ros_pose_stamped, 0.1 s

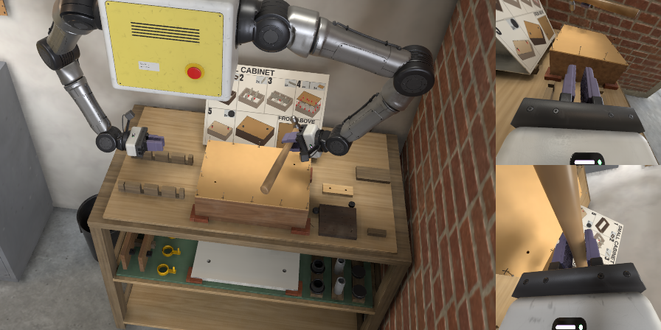R 119 -320 248, 25 86 -43, 12 42 90, 23. L 134 103 157, 1 -100 4, -100 -1 2, 13. Base. Camera -1106 -267 1416, 69 4 -73, 11 -99 5
right_pose: {position: {x: 0.1191, y: -0.3200, z: 0.2483}, orientation: {x: 0.121, y: 0.838, z: 0.527, w: 0.075}}
right_gripper: {position: 0.0231}
left_pose: {position: {x: 0.1340, y: 0.1028, z: 0.1575}, orientation: {x: 0.498, y: -0.483, z: 0.505, w: 0.513}}
left_gripper: {position: 0.0125}
base: {forward: 0.0000, left: 0.0000, turn_left: 0.000}

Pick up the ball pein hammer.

right_pose: {position: {x: 0.1029, y: -0.2921, z: 0.2520}, orientation: {x: 0.086, y: 0.811, z: 0.576, w: 0.064}}
right_gripper: {position: 0.0000}
left_pose: {position: {x: 0.1335, y: 0.1025, z: 0.1574}, orientation: {x: 0.498, y: -0.483, z: 0.505, w: 0.513}}
base: {forward: 0.0000, left: 0.0001, turn_left: 0.000}
